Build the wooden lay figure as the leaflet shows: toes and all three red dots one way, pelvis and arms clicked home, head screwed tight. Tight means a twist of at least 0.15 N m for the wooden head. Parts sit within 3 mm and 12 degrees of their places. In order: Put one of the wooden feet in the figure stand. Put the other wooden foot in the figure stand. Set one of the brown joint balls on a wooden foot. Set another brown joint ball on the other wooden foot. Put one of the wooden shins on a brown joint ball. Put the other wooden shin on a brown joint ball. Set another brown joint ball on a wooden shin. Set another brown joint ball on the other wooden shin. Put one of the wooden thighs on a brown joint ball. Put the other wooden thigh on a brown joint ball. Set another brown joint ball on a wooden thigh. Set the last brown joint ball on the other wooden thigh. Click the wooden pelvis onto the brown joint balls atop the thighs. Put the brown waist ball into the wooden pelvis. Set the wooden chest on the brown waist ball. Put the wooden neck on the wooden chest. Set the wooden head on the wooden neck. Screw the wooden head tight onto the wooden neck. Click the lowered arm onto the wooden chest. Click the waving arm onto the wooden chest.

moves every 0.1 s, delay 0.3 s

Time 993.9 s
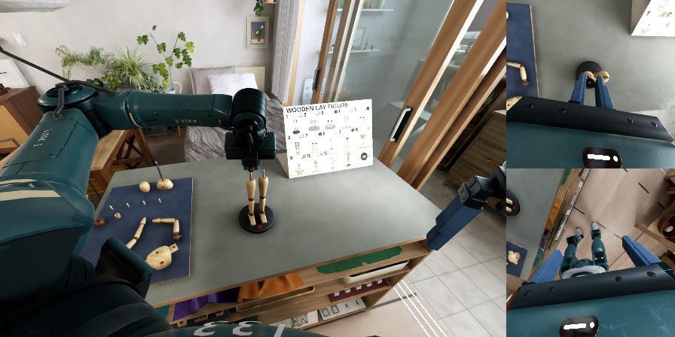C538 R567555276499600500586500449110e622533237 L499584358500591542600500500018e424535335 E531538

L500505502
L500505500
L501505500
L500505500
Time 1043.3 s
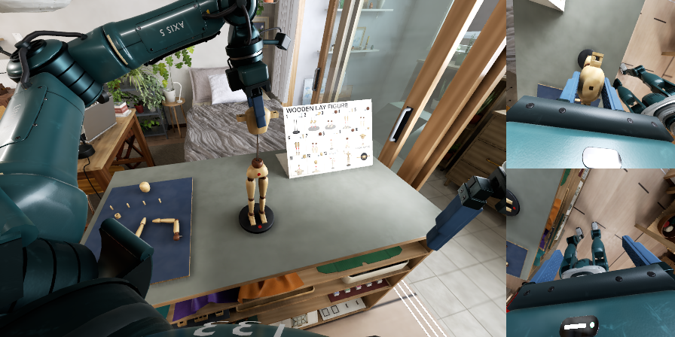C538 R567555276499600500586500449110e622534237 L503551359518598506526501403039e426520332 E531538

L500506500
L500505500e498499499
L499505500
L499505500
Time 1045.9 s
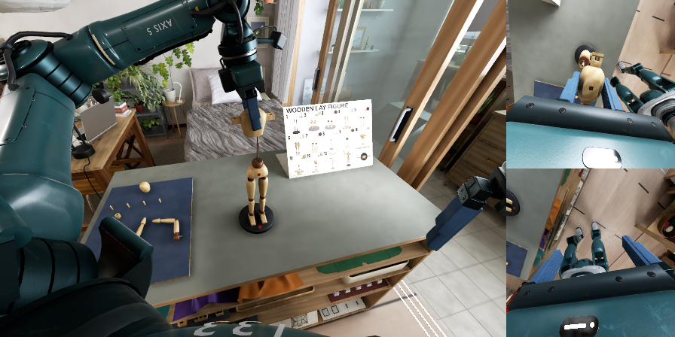C538 R567555276499600500586500449110e622534237 L501550354518598505526500403039e422520331 E531538

L502500505
L502500505
L502500504
L503500504
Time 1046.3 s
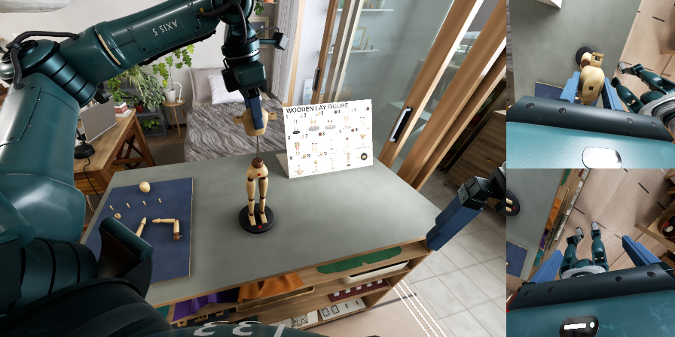C538 R567555276499600500586500449110e622534237 L502550356518598505526500403039e424520332 E531538

L503500505
L502501505
L501503504
L501504502
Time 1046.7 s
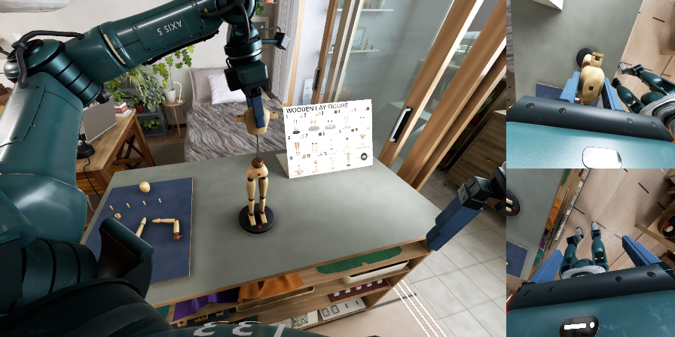C538 R567555276499600500586500449110e622534237 L503550358518598505526500403039e425519332 E531538

L501505500
L500505499
L500505500
L500505500
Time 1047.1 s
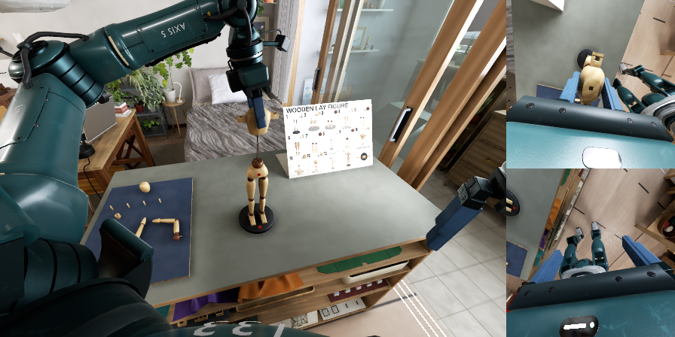C538 R567555276499600500586500449110e622534237 L504552359518598505526500403039e426520333 E531538

L500505500
L500505500
L500505500
L500500500
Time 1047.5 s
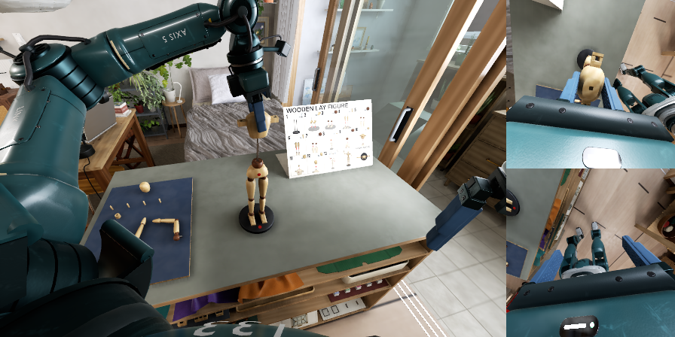C538 R567555276499600500586500449110e622534237 L504554359518598505526500403039e425521333 E531538

hold
hold
hold
hold
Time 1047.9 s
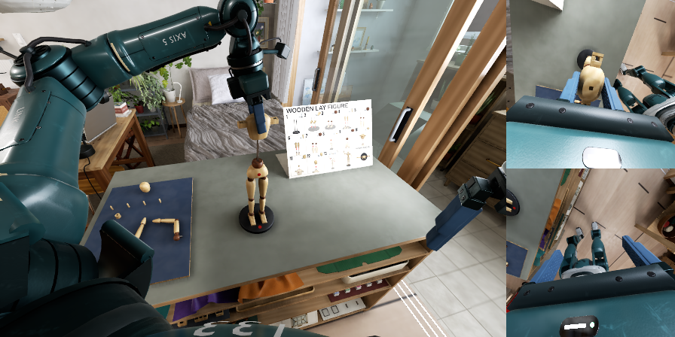C538 R567555276499600500586500449110e622534237 L504555359519598505526500403039e425521333 E531538

hold
L500492500
L499486499
L496486494
L492492488
L490497486
L491499488
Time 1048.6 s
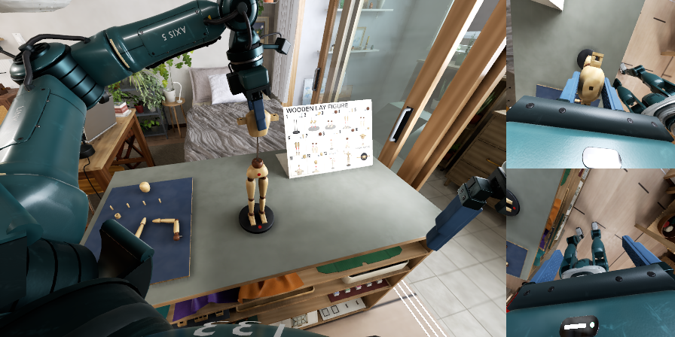C538 R567555276499600499586500449110e622534237 L504552359518598505526500403039e426520333 E531538

L495499492
hold
hold
hold
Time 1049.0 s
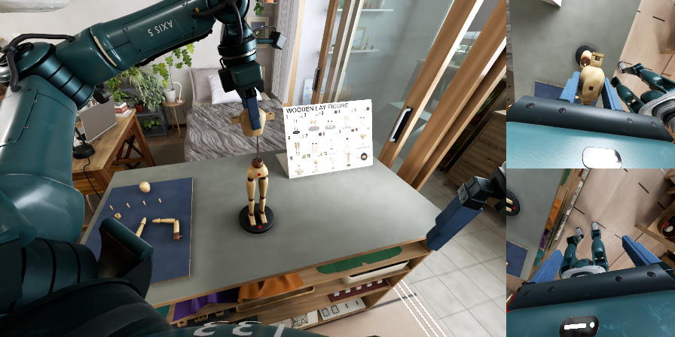C538 R567555276499600500586500449110e622534237 L500550354518598505526500403039e422520331 E531538

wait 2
L501500502
L503500504
L503501505
L503501505
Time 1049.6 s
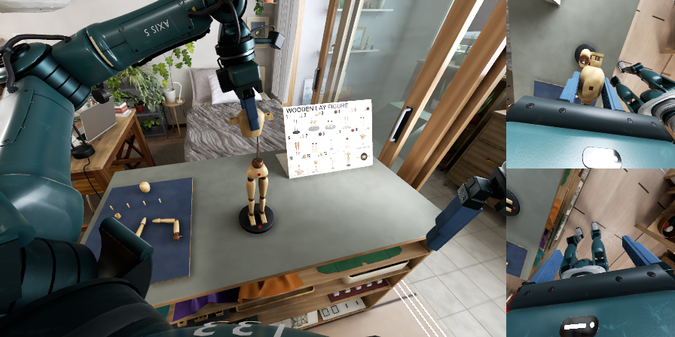C538 R567555276499600500586500449110e622534237 L500550353518598505526500403039e421520331 E531538

L503500505
L503500505
L503500505
L503500505
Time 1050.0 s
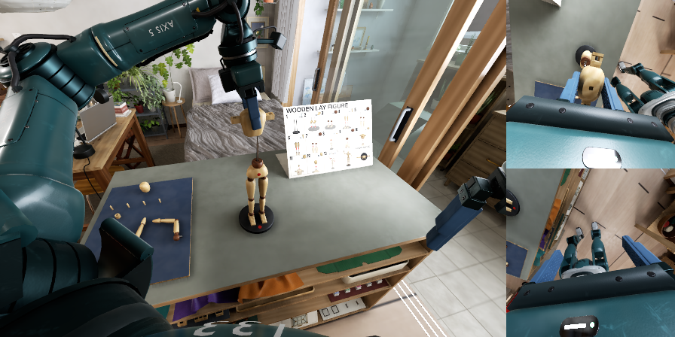C538 R567555276499600500586500449110e622534237 L501550355518598505526500403039e423520331 E531538

L503501504
L503501504
L503500505
L503500505
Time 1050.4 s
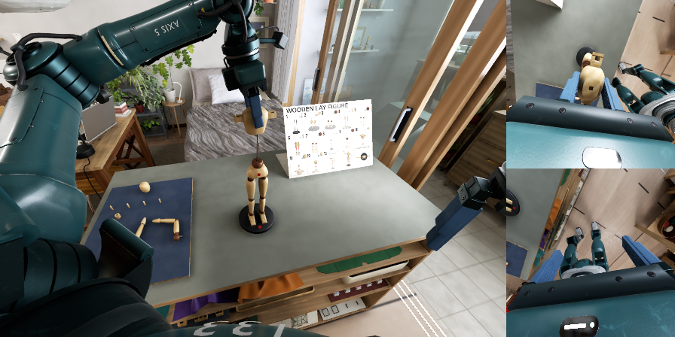C538 R567555276499600500586500449110e622534237 L502550357518598505526500403039e424520332 E531538

L502502503
L501504502
L501505501
L500506500
